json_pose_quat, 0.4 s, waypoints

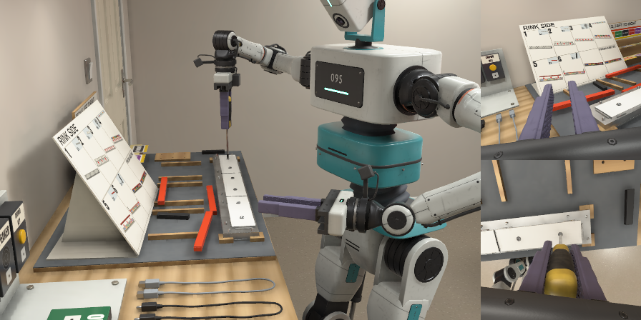R 267 -411 154, 0 0 -100, -59 -81 0, 29. L 465 213 130, 69 -72 0, -72 -69 0, 24. Base. Camera 972 1128 531, -42 -86 -28, -90 44 -1
{"right": {"position": [0.267, -0.411, 0.154], "rotation": [0.000, 0.951, -0.309, 0.001], "gripper": 0.029}, "left": {"position": [0.465, 0.213, 0.130], "rotation": [0.276, 0.652, -0.277, 0.650], "gripper": 0.024}, "base": [0.000, 0.000, 0.000]}

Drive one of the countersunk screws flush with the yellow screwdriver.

{"right": {"position": [0.268, -0.409, 0.154], "rotation": [-0.001, 0.994, 0.108, 0.000], "gripper": 0.019}}
